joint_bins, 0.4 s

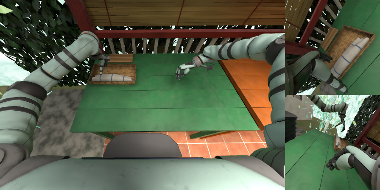R joints 95 52 -133 64 -147 -76 -71, 499 -229 144, -36 22 -91, 27 95 13, 0, tips 12 52 98, 17 33 102, 4 34 100. L joints 57 48 -41 92 85 -113 74, 548 245 177, -25 18 -95, -97 1 26, 81, tips 13 8 104, 17 -88 105, 3 -87 105. Torso joints 295. Base. Head 0 55. Camera 104 0 608, 51 0 -86, 0 -100 0

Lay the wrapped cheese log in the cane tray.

128 128 128 128 128 128 128 0 128 128 128 128 128 128 128 128 128 123 140 131 152 138 123 145 255 128 128 128 128 128 128 128 128 128 128 128 128 128 128 128
